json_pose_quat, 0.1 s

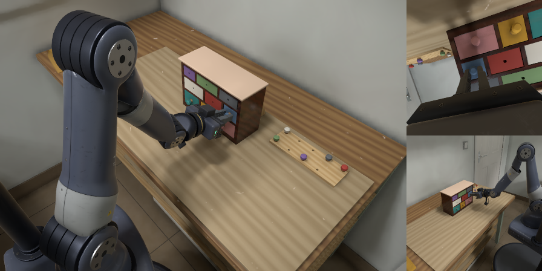R 533 193 125, 92 19 -34, -21 98 0, 18. Base. Camera 116 -354 747, 37 59 -72, 85 -52 1
{"arm": {"position": [0.533, 0.193, 0.125], "rotation": [0.571, -0.084, 0.815, 0.059], "gripper": 0.018}, "base": [0.000, 0.000, 0.000]}

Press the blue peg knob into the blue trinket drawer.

{"arm": {"position": [0.534, 0.193, 0.125], "rotation": [0.570, -0.084, 0.815, 0.059], "gripper": 0.000}}
